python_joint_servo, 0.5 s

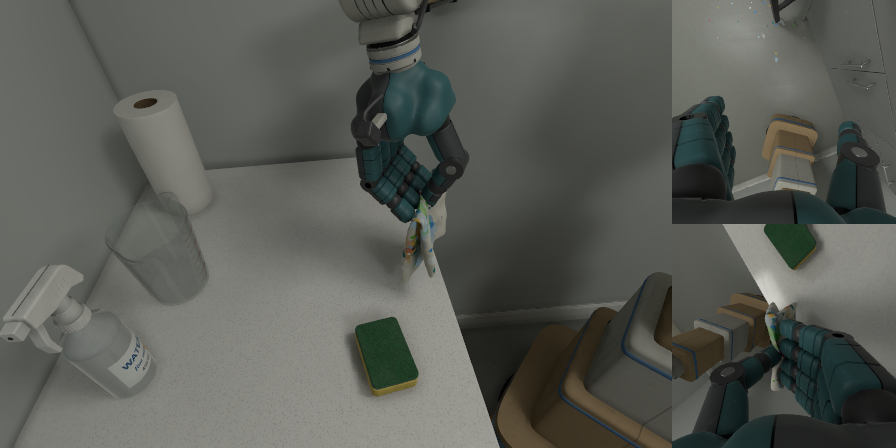R joints 5 71 96 -94 98 -95, 388 -503 173, -7 24 -97, 24 -94 -25, 0, tips 0 -17 180, 43 5 183, 14 5 184, -14 5 184, -43 5 183. L joints 48 13 56 15 -103 114, 652 242 89, 0 0 -100, 29 -96 0, 156, tips 0 97 180, 43 -93 183, 14 -93 183, -14 -93 183, -43 -93 183. Torso joints 684. Camera 766 -301 516, -51 -51 -70, -66 75 -6
right.servo_j([0.086, 1.243, 1.682, -1.642, 1.712, -1.654])
right.gripper.move(0.000)
right.move_thumb(0.000, -0.017, 0.180)
right.move_index(0.043, 0.005, 0.183)
right.move_middle(0.014, 0.005, 0.184)
right.move_ring(-0.014, 0.005, 0.184)
right.move_little(-0.043, 0.005, 0.183)
left.servo_j([0.845, 0.222, 0.978, 0.258, -1.792, 1.987])
left.gripper.move(0.156)
left.move_thumb(0.000, 0.097, 0.180)
left.move_index(0.043, -0.093, 0.183)
left.move_middle(0.014, -0.093, 0.183)
left.move_ring(-0.014, -0.093, 0.183)
left.move_little(-0.043, -0.093, 0.183)
torso.move(0.684)

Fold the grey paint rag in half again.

right.servo_j([0.054, 1.170, 1.912, -1.691, 1.823, -1.815])
right.move_thumb(0.000, -0.005, 0.175)
right.move_index(0.043, 0.000, 0.182)
right.move_middle(0.014, 0.000, 0.182)
right.move_ring(-0.014, 0.000, 0.182)
right.move_little(-0.043, 0.000, 0.181)
